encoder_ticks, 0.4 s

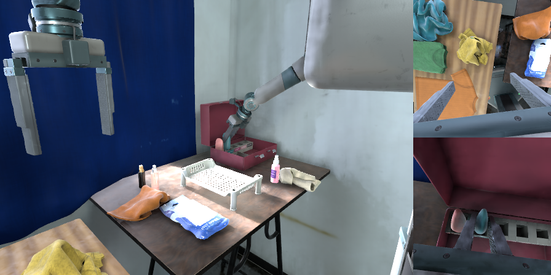R joints 36 71 -70 75 56 -24 39, 599 -693 99, 55 -15 -82, -26 -97 1, 26. L joints 77 46 -80 126 -97 96 -101, 483 199 343, 0 0 -100, 0 -100 0, 128. Torso joints 903. Base. Camera 70 454 461, 47 -84 -27, -87 -49 1
2458,2856,1253,2896,2683,1771,2491,26,2921,2568,1143,3485,945,3142,903,128,903,0,0,2048

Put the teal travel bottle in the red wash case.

2450,2843,1252,2875,2682,1785,2487,22,2921,2568,1143,3485,945,3142,903,128,903,0,0,2048
